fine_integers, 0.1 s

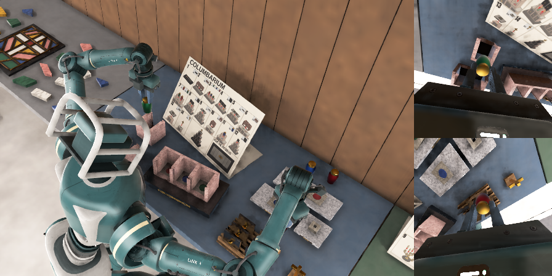R 451 -379 200, 0 0 -100, -14 -99 0, 28. L 342 302 210, 1 0 -100, 37 -93 0, 28. Base. Camera -144 -752 1308, 39 53 -75, 83 -56 4
45106,-37902,19993,31301,-2255,50,2787,34206,30190,21036,-30827,-5879,-120,2781,0,0,0

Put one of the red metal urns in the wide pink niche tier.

43806,-36185,20193,31328,-1846,51,2153,33142,26292,21136,-30863,-6092,-9,2141,-5,-2,0
